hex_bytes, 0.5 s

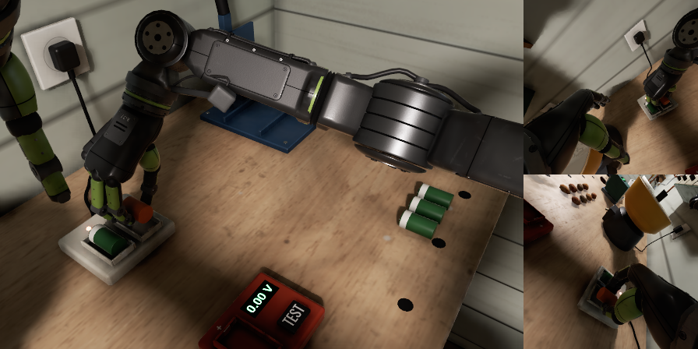R -185 401 429, -8 99 6, -59 0 -81, 20, tips 15 28 124, 23 64 125, 7 64 125, -10 43 56, -22 42 51. L -208 209 281, 0 100 0, 81 0 -59, 96, tips 15 12 123, 21 -106 124, 4 -106 125, -13 -107 122, -28 -104 102. Camera 1337, -2 63 78, 100 3 0

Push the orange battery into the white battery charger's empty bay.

813810819800800800F08800800800800800800800800800800800800800800800800800800800800800000800800800800800800800800800800800800800800800
